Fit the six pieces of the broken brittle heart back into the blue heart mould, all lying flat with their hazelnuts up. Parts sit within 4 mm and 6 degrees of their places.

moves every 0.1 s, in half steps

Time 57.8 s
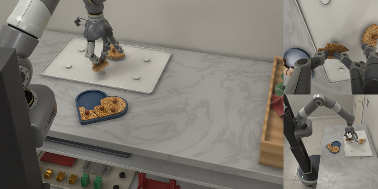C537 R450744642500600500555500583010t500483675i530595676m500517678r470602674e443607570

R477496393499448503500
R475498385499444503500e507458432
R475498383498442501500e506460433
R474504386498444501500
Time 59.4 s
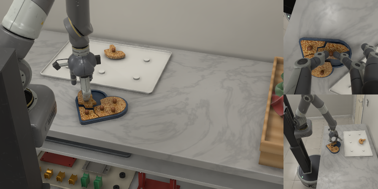C537 R440752595499600499478501597010t500483675i530595676m500517678r470602674e444595551

R501510502
R502512499
R502512499
R500510500
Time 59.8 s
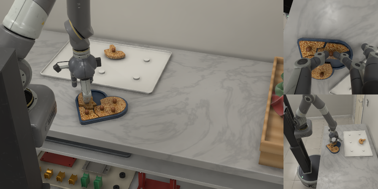C537 R440755595499600499478501598010t500483675i530595676m500517678r470602674e445596553

R499506496500498500500
R498502494500494500500
R497502493500492500500
R497502493500492500500
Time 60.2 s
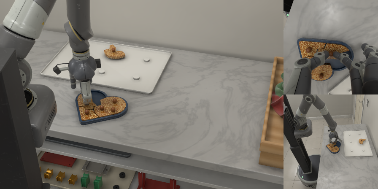C537 R439755595499600499475501597010t500483675i530595676m500517678r470602674e445597554

hold
R499500498
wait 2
Rt500504499m500493498r500503498
Rt500500501m500499500r500501500
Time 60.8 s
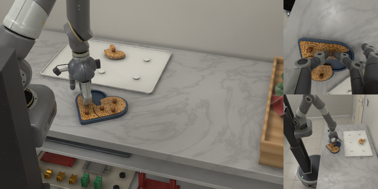C537 R439756594499600499472501596010t500483675i530595676m500517678r470602674e445597554

R498498501t500498500m500501500
Rt500497500m500503500r500501499
R500498500t500496499m500504499
Rt500494500i500508496m500505500r500507496
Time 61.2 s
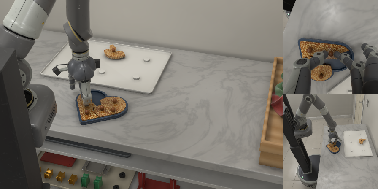C537 R439755594499600499472501596016t500480676i530595676m500520678r470602674e445597554

Ri500516491m500503500r500515490
Ri500517490
R500498500t500496500i500516490m500503500r500510493
R500492500i500512491r500509493
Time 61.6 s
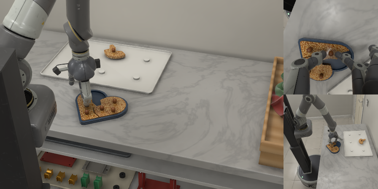C537 R439755594499600499472501596025t500475676i530613666m500523678r470616664e445596553

R500482500i500510492m500502500r500507494
R501462502500502500500i500507494
R501444508500510500500r500505496
R507440527500526500500r500505496e487478462
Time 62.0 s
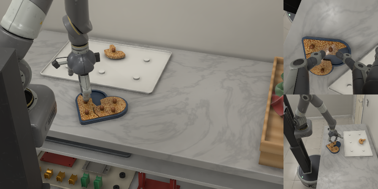C537 R439749594499600499474501597029t500473676i530623658m500525678r470621661e442592547

R512448551500544500500r500503497
R520466578500566500500
R525484595500582500500r500502498
R526496604500588500500
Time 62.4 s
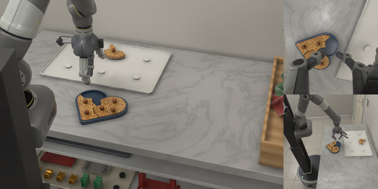C537 R443739610499600499523501597029t500473676i530624657m500525678r470622660e441592550

R525500606502590499500
R525500606502590499500
R525500606502590499500e497540564
R528500607501590497500e493542563
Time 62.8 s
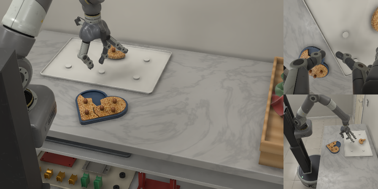C537 R449739634499600499580501560029t500473676i530624657m500525678r470623659e440601565

R527500605501590497500
R527500605501590497500
R529500605501588497500
R530500607503588497500
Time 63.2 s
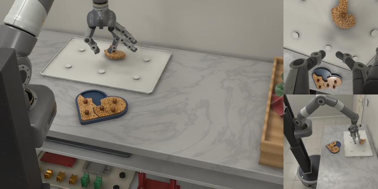C537 R454739654499600499600501502029t500473676i530624657m500525678r470623659e436612580

R528500603503586497500
R522500588502574499500e489568552
R519500570502558499500e494560539
R513500542502538499500e494538524
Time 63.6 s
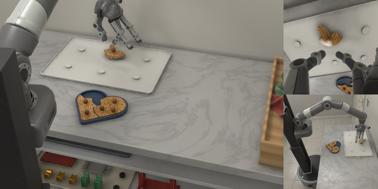C537 R460739675499600499583500445029t500473676i530624657m500525678r470623659e433628592

R504500520502518499500e496516510
R501498508e499504503
Re499498498
R502500499502500499500
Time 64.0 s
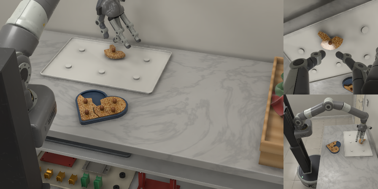C537 R461739679500600500575500434029t500473676i530624657m500525678r470623659e432630594

hold
hold
R501508502
R504516505
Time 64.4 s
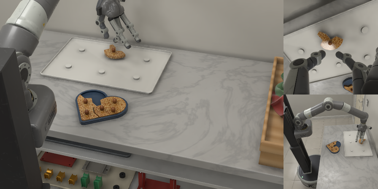C537 R461739679500600500575500434029t500473676i530624657m500525678r470623659e432630594

R505530507
R506538509
R506544509
R504542509
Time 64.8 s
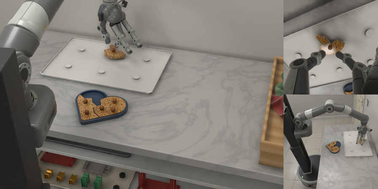C537 R462747681500600500575500434029t500473676i530624657m500525678r470623659e433637596

R502536506
R501526504
R501516502
R500508500
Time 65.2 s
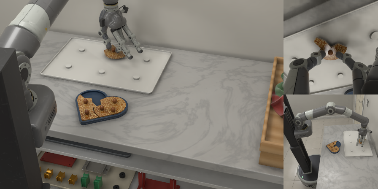C537 R463754682500600500575500434029t500473676i530624657m500525678r470623659e434641598

R500502500
hold
hold
R500502500t500505500m500495500r500502498
R500504500
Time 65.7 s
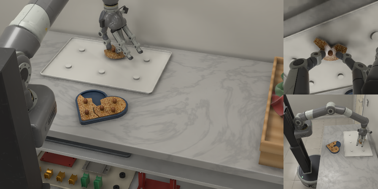C537 R463754682500600500575500434027t500474676i530624657m500524678r470623659e434641598

Rt500505500
Rt500505500m500495500
Rt500505500
Rt500505500m500495500
